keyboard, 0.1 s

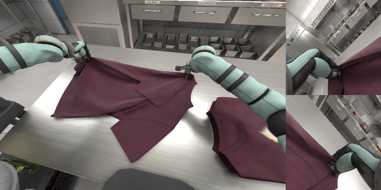R 210 444 442, 1 100 0, 22 0 98, 0, tips 13 37 102, 17 49 105, 5 48 105. L -291 350 511, 6 94 34, -17 35 -92, 0, tips 12 -29 106, 16 -42 105, 4 -42 106. Base. Head 12 42. Camera 467, -3 81 59, 100 4 0

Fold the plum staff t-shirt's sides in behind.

L> d2 r8 l1 x1
